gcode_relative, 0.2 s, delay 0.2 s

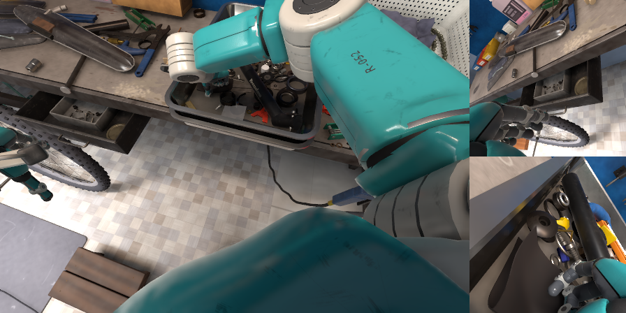R 454 -169 33, 3 -3 -100, 56 -83 4, 11, tips 11 17 71, 11 49 72, 4 28 45, -7 27 40, -14 26 36. L 314 129 152, 0 0 -100, -100 0 0, 63, tips 10 8 81, 14 -69 82, 3 -70 83, -8 -70 80, -19 -69 68. Camera 105 -31 378, 42 -23 -88, -49 -87 0

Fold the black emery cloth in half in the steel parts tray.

T1 G91 G1 X-0.1 Y0.2 Z11.9 A0.0 B0.0 C0.0 S7.4
T1 M100 (thumb) 0.0 0.9 0.1
T1 M100 (index) 0.0 -1.0 0.2
T1 M100 (middle) 0.0 1.0 -0.8
T1 M100 (ring) 0.1 0.3 -1.4
